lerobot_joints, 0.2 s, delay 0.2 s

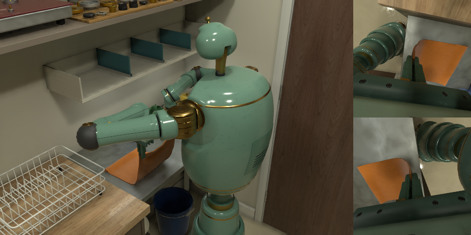R joints 80 15 -90 121 116 -114 51, 287 -12 1049, -2 0 -100, -100 -3 2, 3. L joints 89 54 -101 139 110 -99 23, 290 195 1047, -3 0 -100, 100 -5 -3, 3. Torso joints 437. Base. Camera -610 1098 1919, 54 -69 -48, -79 -61 -1
{"right_j1.pos": 80.0, "right_j2.pos": 15.4, "right_j3.pos": -90.4, "right_j4.pos": 121.2, "right_j5.pos": 115.9, "right_j6.pos": -113.8, "right_j7.pos": 51.1, "right_grip.pos": 3, "left_j1.pos": 89.1, "left_j2.pos": 54.0, "left_j3.pos": -100.7, "left_j4.pos": 138.9, "left_j5.pos": 109.8, "left_j6.pos": -99.3, "left_j7.pos": 23.2, "left_grip.pos": 3, "t1.pos": 437.2, "forward.pos": 0.0, "left.pos": 0.0, "turn_left.pos": 0.0}

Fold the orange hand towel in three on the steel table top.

{"right_j1.pos": 76.2, "right_j2.pos": 15.7, "right_j3.pos": -90.6, "right_j4.pos": 118.6, "right_j5.pos": 117.3, "right_j6.pos": -111.7, "right_j7.pos": 47.4, "right_grip.pos": 1, "left_j1.pos": 86.6, "left_j2.pos": 52.9, "left_j3.pos": -102.2, "left_j4.pos": 136.1, "left_j5.pos": 112.6, "left_j6.pos": -98.5, "left_j7.pos": 20.7, "left_grip.pos": 1, "t1.pos": 437.2, "forward.pos": -0.1, "left.pos": 0.0, "turn_left.pos": 0.0}
